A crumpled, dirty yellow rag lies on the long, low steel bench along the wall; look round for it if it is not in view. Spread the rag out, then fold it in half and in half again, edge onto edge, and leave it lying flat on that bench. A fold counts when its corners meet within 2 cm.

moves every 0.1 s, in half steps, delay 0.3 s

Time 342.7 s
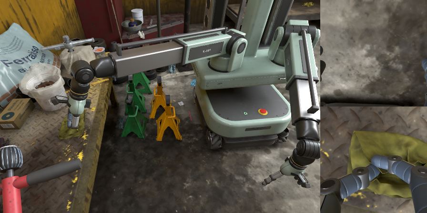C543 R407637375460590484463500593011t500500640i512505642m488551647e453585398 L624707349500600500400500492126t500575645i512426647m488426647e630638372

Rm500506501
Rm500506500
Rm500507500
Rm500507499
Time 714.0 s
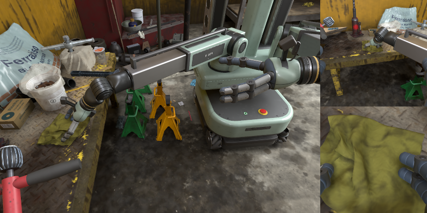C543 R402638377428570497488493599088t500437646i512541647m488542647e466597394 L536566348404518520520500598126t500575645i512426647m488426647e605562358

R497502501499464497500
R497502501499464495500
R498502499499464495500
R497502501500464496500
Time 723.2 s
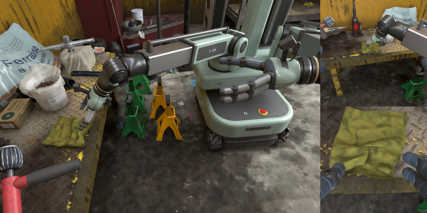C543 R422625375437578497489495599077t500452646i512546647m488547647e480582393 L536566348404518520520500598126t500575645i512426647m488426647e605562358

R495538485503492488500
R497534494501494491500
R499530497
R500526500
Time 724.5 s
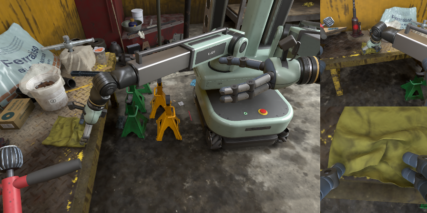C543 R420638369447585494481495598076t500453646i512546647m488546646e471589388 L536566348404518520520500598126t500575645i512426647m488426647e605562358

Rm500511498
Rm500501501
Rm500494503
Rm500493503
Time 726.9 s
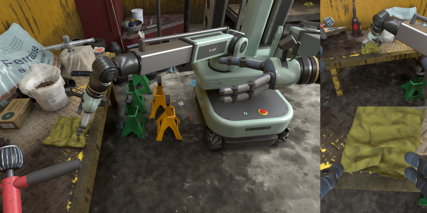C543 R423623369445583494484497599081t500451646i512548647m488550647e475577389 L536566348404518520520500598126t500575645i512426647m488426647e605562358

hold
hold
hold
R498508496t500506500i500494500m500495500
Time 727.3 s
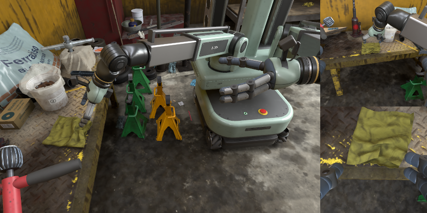C543 R428614370442581494487497599081t500450646i512549647m488549647e482570389 L536566348404518520520500598126t500575645i512426647m488426647e605562358

R492518493501498498500t500512500i500488500m500489500
R489528491502498497500i500488500m500489500
R487532490503498495500i500488500m500489500
R488532488t500511500i500488500m500488500
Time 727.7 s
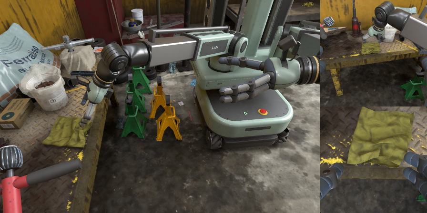C543 R428614369442581495487497599077t500453646i512546647m488547647e482570389 L536566348404518520520500598126t500575645i512426647m488426647e605562358

R486534487504498498500t500511500i500490500m500488500
R486534487504498498500t500507499i500495499m500495499
R486534487504498498500t500504500i500496500m500495500
R488534488503498495500t500509498i500493499m500493499
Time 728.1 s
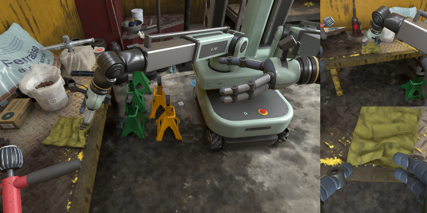C543 R426620367444583495486496599050t500466646i512532647m488533647e479574387 L536566348404518520520500598126t500575645i512426647m488426647e605562358

R487534490503498495500t500501500i500500501m500499500
R487534490i500501500m500499500
R488532488504498498500i500502500m500501500
R492524490t500499500
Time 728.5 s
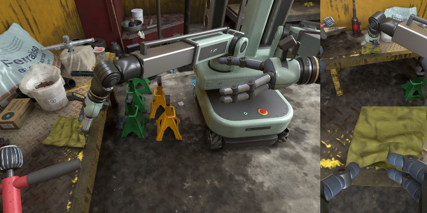C543 R424626365446584496484494599033t500475645i512525646m488525647e476579384 L536566348404518520520500598126t500575645i512426647m488426647e605562358

R496510495
hold
hold
R501502503t500494500i500506500m500507500
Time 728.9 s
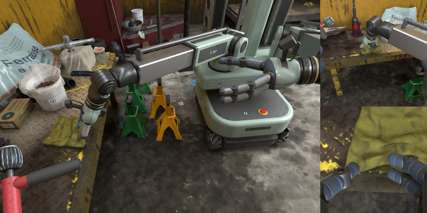C543 R422632364447585498483493598037t500472645i512526646m488526647e473583382 L536566348404518520520500598126t500575645i512426647m488426647e605562358

R499506506499502502500t500492500i500508500m500509500
R496510507498504503500
R496510507498504503500
R496512507498504503500
R498512508498504503500
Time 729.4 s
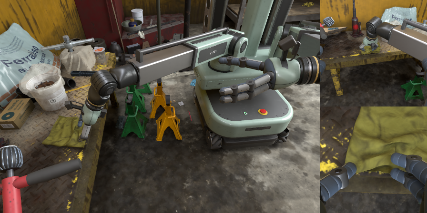C543 R422633364447585498484493598048t500467645i512532646m488532647e473584382 L536566348404518520520500598126t500575645i512426647m488426647e605562358

R499516506
R500518504
R500520500
R500518500
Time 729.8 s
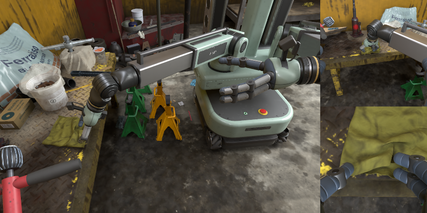C543 R421635365445584498486493599052t500465645i512534646m488535646e473587383 L536566348404518520520500598126t500575645i512426647m488426647e605562358

hold
R502506501
hold
hold
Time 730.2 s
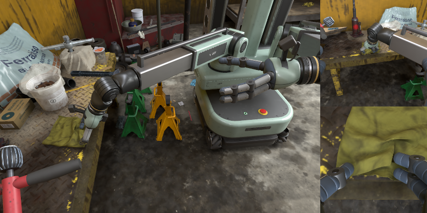C543 R421638366445583498487494599052t500465645i512534646m488535646e473590383 L536566348404518520520500598126t500575645i512426647m488426647e605562358

Ri500517500m500519500
hold
Rm500519500
Rm500519498
Rm500519497
Rm500507499
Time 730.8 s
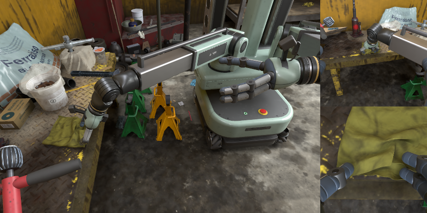C543 R421639366445583498487493599065t500465645i512548647m488546646e473590383 L536566348404518520520500598126t500575645i512426647m488426647e605562358

Rm500494501
Rm500488501
R500502500502500501500m500490501
hold
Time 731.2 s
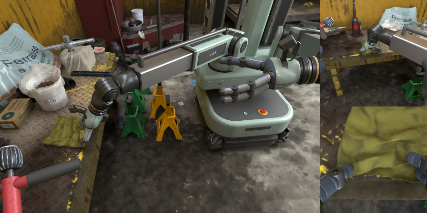C543 R421639366445583497487494599075t500465645i512551646m488563644e473590384 L536566348404518520520500598126t500575645i512426647m488426647e605562358

hold
Rm500497501
Rm500495501
Rm500494502
R500504500498500499500m500493501
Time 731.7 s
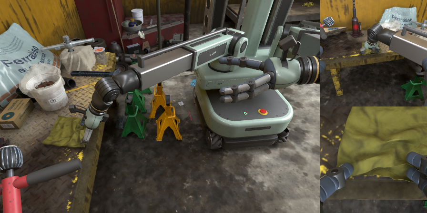C543 R421639366444583498487494599070t500464645i512551646m488552646e474590384 L536566348404518520520500598126t500575645i512426647m488426647e605562358

R501506503496500500500m500493501
R501508503494500499500
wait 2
R501508498496500500500m500496500
Rm500497500
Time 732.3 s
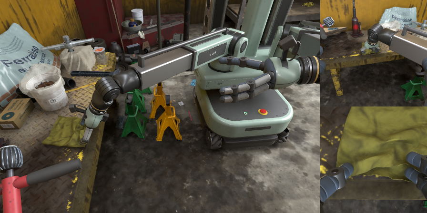C543 R421639366444583497487494599069t500464645i512551646m488550646e474590384 L536566348404518520520500598126t500575645i512426647m488426647e605562358

Rm500498500
Rm500507501
Rm500509500
Rm500511499
Rm500513498
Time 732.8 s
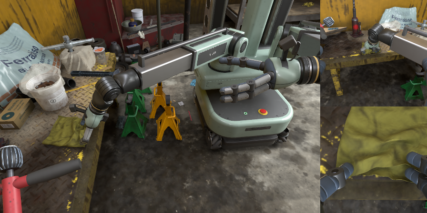C543 R421639366444583497487495599069t500464645i512551646m488550646e474590385 L536566348404518520520500598126t500575645i512426647m488426647e605562358

Rm500513498
Rm500510499
Rm500504501
Rm500498503
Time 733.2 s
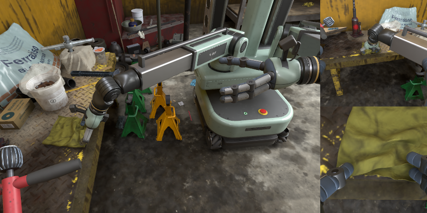C543 R421639366444583496486495599073t500464645i512551646m488558645e474590384 L536566348404518520520500598126t500575645i512426647m488426647e605562358

Rm500493504
Rm500490504
Rm500486504
Rm500483503
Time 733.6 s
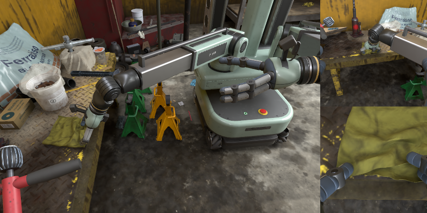C543 R421639366444583495487497599077t500464645i512551646m488567645e474591385 L536566348404518520520500598126t500575645i512426647m488426647e605562358

hold
Rm500486501
Rm500488501
Rm500490500
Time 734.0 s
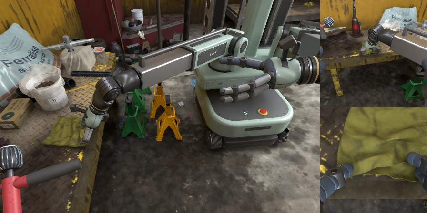C543 R421639366444583497487495599076t500464645i512551646m488563647e474590385 L536566348404518520520500598126t500575645i512426647m488426647e605562358

hold
R501502498t500484500i500498500m500487500
R505484499t500481500m500485500
R512460500t500480499m500484500
R518436501t500493499
R524422502497500501500t500501500m500499500
R529420503499500502500t500504501m500504501
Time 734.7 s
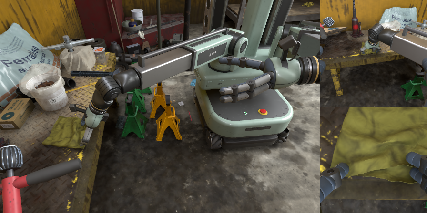C543 R421639366444583496487495599081t500454646i512550646m488554646e474590385 L536566348404518520520500598126t500575645i512426647m488426647e605562358

R531420502498500503500t500504501
R535422504
R536422505498500503500
R541424505
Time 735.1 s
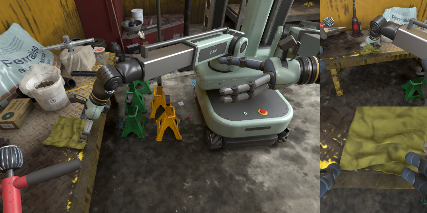C543 R424628366444583495487497599083t500448645i512549646m488546646e477581386 L536566348404518520520500598126t500575645i512426647m488426647e605562358

R541428505500500504500
R530448504
hold
R504488500500500500500
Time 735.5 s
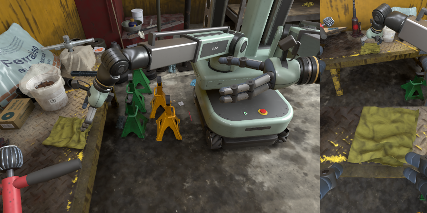C543 R430615367443582494487498599082t500450646i512549646m488549647e483571387 L536566348404518520520500598126t500575645i512426647m488426647e605562358

hold
hold
hold
Rt500494500i500505500m500506500
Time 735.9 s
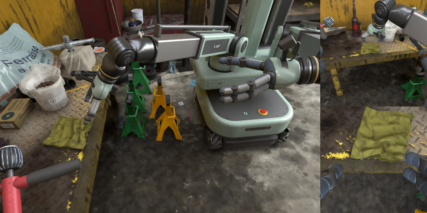C543 R434609368442581494487497599082t500450646i512549646m488549647e487566388 L536566348404518520520500598126t500575645i512426647m488426647e605562358

R492498502502500501500
R463500508505496507500t500495500i500505500
R429504514507492516500
R410510519509488519500
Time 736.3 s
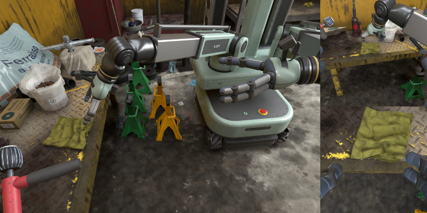C543 R434609368442581494487497599087t500447646i512551646m488551647e487566388 L536566348404518520520500598126t500575645i512426647m488426647e605562358

R403514520510488522500
R407518520510488522500
R411524517510488522500
R417528514510486522500
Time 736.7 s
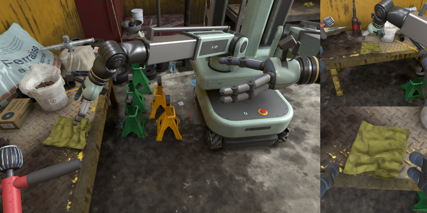C543 R422610370436577495483492598093t500444646i512554646m488554647e481568389 L536566348404518520520500598126t500575645i512426647m488426647e605562358

R421532512512486523500
R427536510511486525500
R432538509511488525500
R436542507510488522500
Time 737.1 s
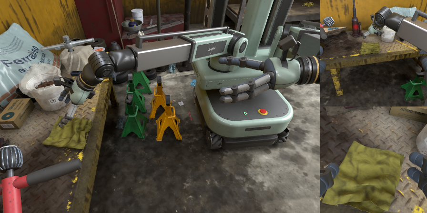C543 R407614372427568494477483596093t500444646i512554646m488554647e472576391 L536566348404518520520500598126t500575645i512426647m488426647e605562358

R442544503510488522500
R447548499509490517500
R454548499505492512500
R466546499
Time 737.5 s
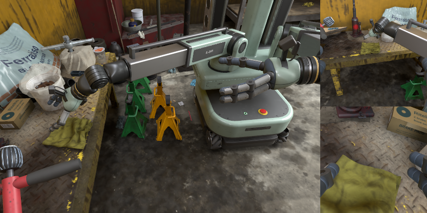C543 R395621374419559493473474593093t500444646i512554646m488554647e465586393 L536566348404518520520500598126t500575645i512426647m488426647e605562358

R479544500
R491536499
R497530498
R500524500
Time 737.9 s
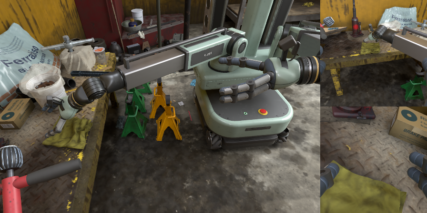C543 R387629374416554491471469591093t500444646i512554646m488554647e460596393 L536566348404518520520500598126t500575645i512426647m488426647e605562358

R501518498
hold
R503504499
hold
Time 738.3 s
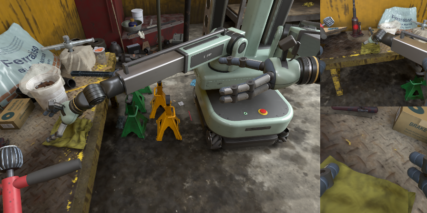C543 R386635373416553491471470591093t500444646i512554646m488554647e459602393 L536566348404518520520500598126t500575645i512426647m488426647e605562358

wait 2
R500490500t500499499
R502480501
R504466500499502497500
R512460500497506494500
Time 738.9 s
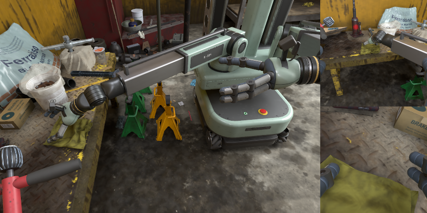C543 R387636373416553490471470591092t500445646i512554646m488554647e459603393 L536566348404518520520500598126t500575645i512426647m488426647e605562358

R528468496490514485500
R547480491484520477500
R565492487480524470500t500500501
R577498487480524467500
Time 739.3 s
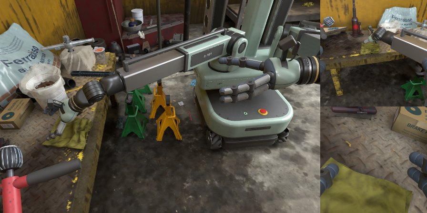C543 R388631373417555492472472592093t500444645i512554646m488554647e459599393 L536566348404518520520500598126t500575645i512426647m488426647e605562358

R578502490480524470500
R572508491481522473500
R556518496488514481500
R539528500
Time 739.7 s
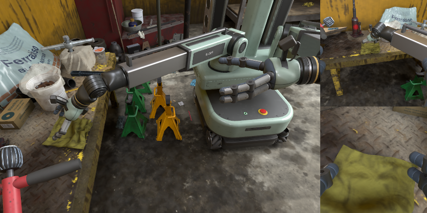C543 R398631372426567495481486597093t500444646i512554646m488554647e463592390 L536566348404518520520500598126t500575645i512426647m488426647e605562358

R524532502
R512528503
R504522500
R501518498
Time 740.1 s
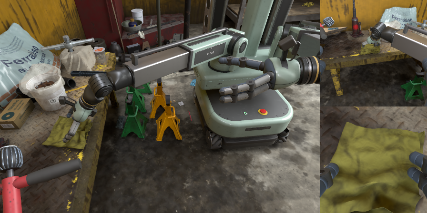C543 R407634371433574496488494599093t500444646i512554646m488554647e468590389 L536566348404518520520500598126t500575645i512426647m488426647e605562358

R501512498
hold
hold
R511502502498502499500
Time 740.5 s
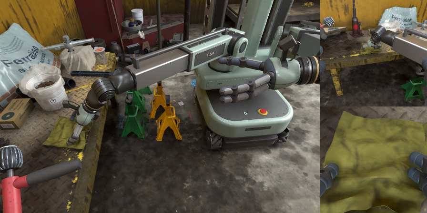C543 R408638371433574496488494599093t500444646i512554646m488555647e469594389 L536566348404518520520500598126t500575645i512426647m488426647e605562358

R520502502
R527502502
R529502503t500501499m500499500
R530502504
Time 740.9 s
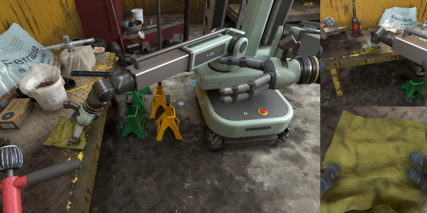C543 R409639371433574496488494599094t500444646i512554646m488555647e469595389 L536566348404518520520500598126t500575645i512426647m488426647e605562358

R530502504m500498500
R530502504
R530502504t500499500
R531502502
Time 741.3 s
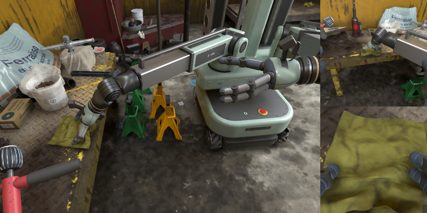C543 R413639371433574496488494599093t500445645i512554646m488556646e473595389 L536566348404518520520500598126t500575645i512426647m488426647e605562358

R531502502m500498500
R530502501
R529502503
Rm500497501
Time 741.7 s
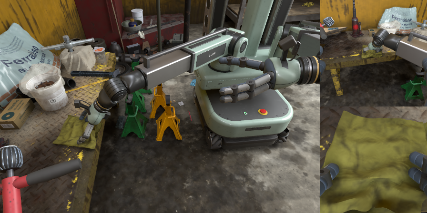C543 R418639372433574496488494599093t500444645i512554646m488555646e478595390 L536566348404518520520500598126t500575645i512426647m488426647e605562358

R512502503498500499500
hold
hold
Rm500498501
